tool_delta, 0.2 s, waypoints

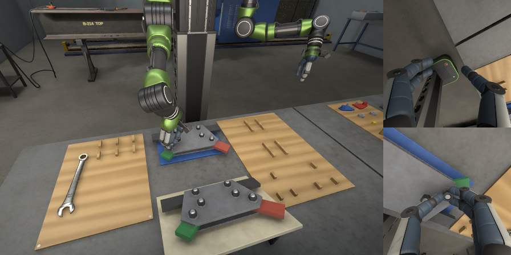R -56 483 490, -4 100 -2, -59 -4 -81, 8, tips 0 -14 144, 12 12 146, -12 10 145. L 592 373 907, 0 100 1, -31 0 -95, 55, tips 0 37 146, 12 -35 146, -12 -36 146. Base. Camera 537, 2 63 77, 100 -4 0

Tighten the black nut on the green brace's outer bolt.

R502501499502498575492t500516493i500488495m500491496 L500500500500500500501i500500500m500500500 B500500500
